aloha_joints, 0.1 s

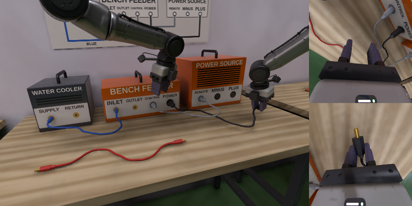R joints -30 22 -27 85 -15 -54 116, 98 -303 59, 9 -27 -96, -96 -29 0, 23. L joints -6 34 -72 109 -12 -82 115, 140 155 177, 23 17 -96, 61 -79 0, 42. Torso joints 776. Base. Camera -475 338 351, 91 -24 -34, -26 -96 -4
[-0.105, 0.593, -1.263, 1.907, -0.203, -1.426, 2.006, 0.45, -0.521, 0.392, -0.464, 1.477, -0.255, -0.941, 2.028, 0.24, 0.776, 0.000, 0.000, 0.000]

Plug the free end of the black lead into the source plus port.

[-0.105, 0.592, -1.263, 1.906, -0.204, -1.426, 2.006, 0.45, -0.520, 0.461, -0.527, 1.541, -0.250, -0.942, 1.944, 0.00, 0.776, 0.000, 0.000, 0.000]
